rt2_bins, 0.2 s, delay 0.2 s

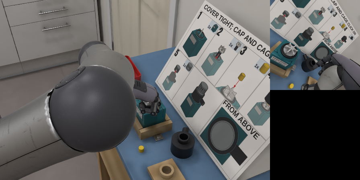R 434 -35 126, 0 0 -100, 96 -29 0, 29, tips 12 11 104, 12 67 105, 5 36 62, -8 34 55. Base. Camera 218 -509 649, 29 70 -65, 92 -38 0

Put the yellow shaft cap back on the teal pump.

0 128 128 127 128 128 128 162 128 128 128 128 128 128 128 128 128 128 128 128 128 128 128
